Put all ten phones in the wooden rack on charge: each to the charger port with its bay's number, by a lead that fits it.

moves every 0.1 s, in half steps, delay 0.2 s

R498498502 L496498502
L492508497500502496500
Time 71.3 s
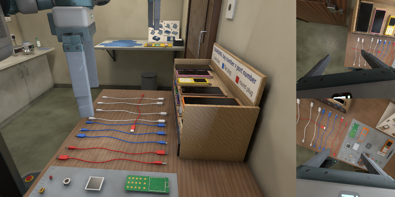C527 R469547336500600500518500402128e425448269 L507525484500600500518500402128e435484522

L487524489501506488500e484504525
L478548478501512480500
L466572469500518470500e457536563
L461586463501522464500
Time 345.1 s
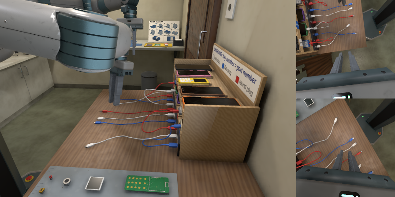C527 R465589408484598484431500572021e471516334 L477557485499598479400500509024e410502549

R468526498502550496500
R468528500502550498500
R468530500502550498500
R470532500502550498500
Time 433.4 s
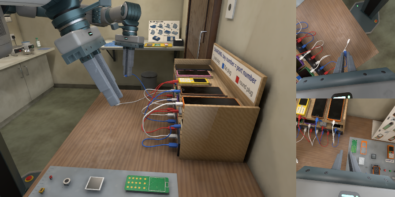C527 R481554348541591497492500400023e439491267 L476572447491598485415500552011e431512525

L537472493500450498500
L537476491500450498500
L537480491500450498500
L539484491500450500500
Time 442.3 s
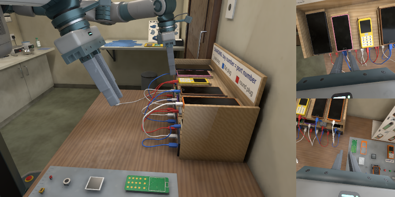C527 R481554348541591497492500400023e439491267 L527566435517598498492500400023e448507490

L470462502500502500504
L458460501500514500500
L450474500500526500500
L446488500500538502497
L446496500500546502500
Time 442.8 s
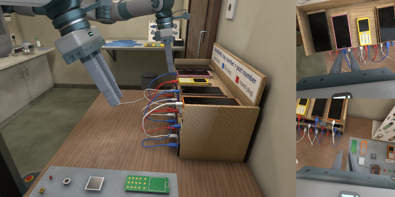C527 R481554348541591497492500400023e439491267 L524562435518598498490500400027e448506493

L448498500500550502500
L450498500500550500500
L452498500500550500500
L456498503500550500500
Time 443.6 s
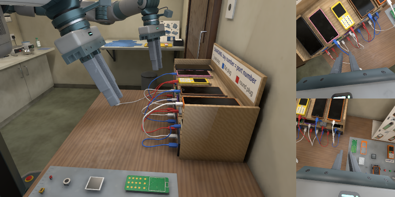C527 R481554348541591497492500400023e439491267 L510561435515598491444500417024e443508505

L456500503500552502500
L454502503500552500500
L454506503500550500500
L454510503500550500500
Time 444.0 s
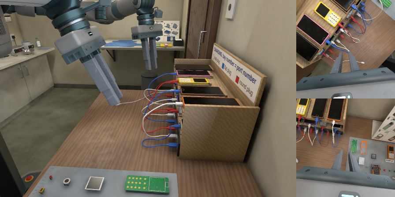C527 R481554348541591497492500400023e439491267 L503561435511599487424500435024e441507509

L454514503500550500500
L454518503500550500500
L456520503500550500500
L456522503500550502500
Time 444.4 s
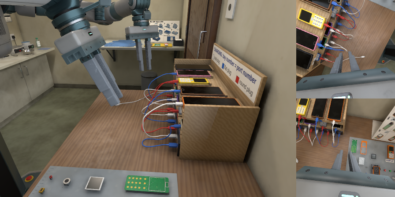C527 R481554348541591497492500400023e439491267 L496563435508599485409501458024e439509512

L456526503500550500500
L456530503500550500500
L456532505500552500500
L458532505500552500500
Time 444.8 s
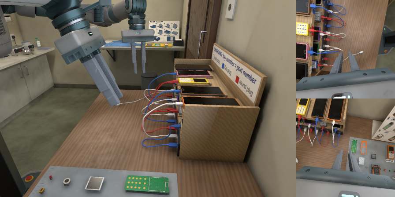C527 R481554348541591497492500400023e439491267 L490566436503599483401501484024e438511515

L458534505500552500500e493512508
L460536503500550500500
L460538503500550502500
L460538503500550500500
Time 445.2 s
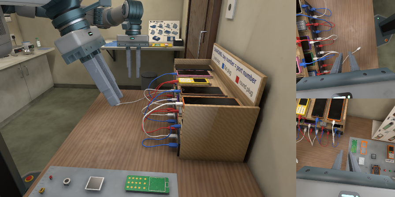C527 R481554348541591497492500400023e439491267 L483571436499599483401501512024e436514517

L460538505500550500500
L461540507500550500500
L463542509500550500500
L463546507500550500500
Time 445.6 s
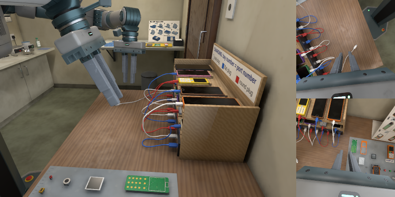C527 R481554348541591497492500400023e439491267 L477578436494599484408501538024e435517518

L461550507500550500500
L462554505500550500500
L464558505500550500500
L465560505500550500500
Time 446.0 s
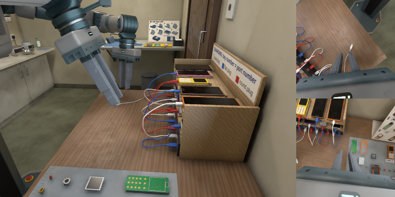C527 R481554348541591497492500400023e439491267 L472585437490599487421501562024e433520518

L468560504500548500500
L472556504500544500500
L476548504500536500500
L482538505500528500500
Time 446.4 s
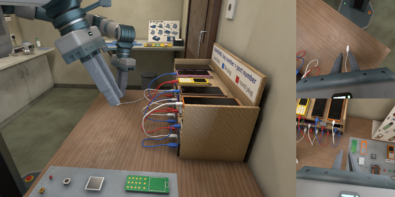C527 R481554348541591497492500400023e439491267 L467594438487599490441500580024e432524518

hold
L494510504
hold
hold
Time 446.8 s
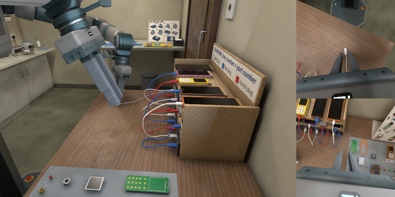C527 R481554348541591497492500400023e439491267 L464601439485599492455500589024e432527517

hold
L498500502500502500500
L500504502
L502506502
L502508502
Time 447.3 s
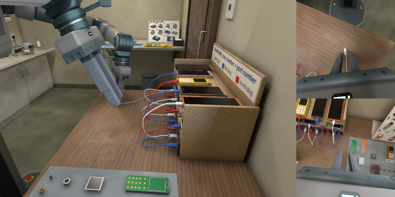C527 R481554348541591497492500400023e439491267 L464602439485599493457500590024e432528517

L500510504
L500512504500502500500
L498512504
L498510502
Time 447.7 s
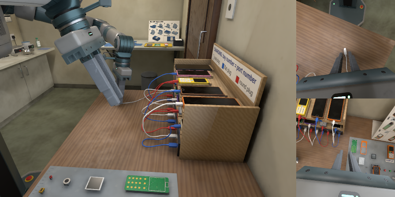C527 R481554348541591497492500400023e439491267 L464603439485599493457500590024e432528517

L498508502
L500506502
L500504502
hold
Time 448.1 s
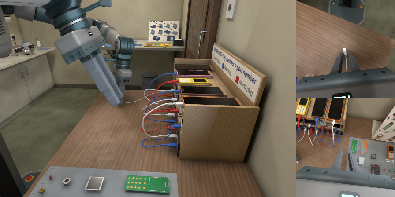C527 R481554348541591497492500400023e439491267 L464605439485599493458500591024e431529516

hold
L498500500
L498502500
hold
hold
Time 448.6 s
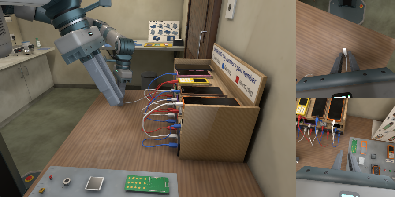C527 R481554348541591497492500400023e439491267 L465606439485599493458500591024e431529516

L496500502
L498500502
L498502502
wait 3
L498502502
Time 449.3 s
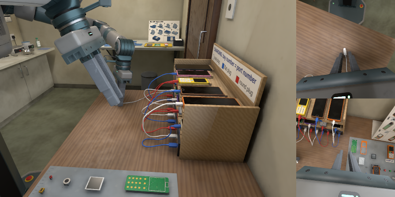C527 R481554348541591497492500400023e439491267 L465606439485599493458500591024e431530516

hold
L498498502
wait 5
L498498502500500500476
hold
hold
hold
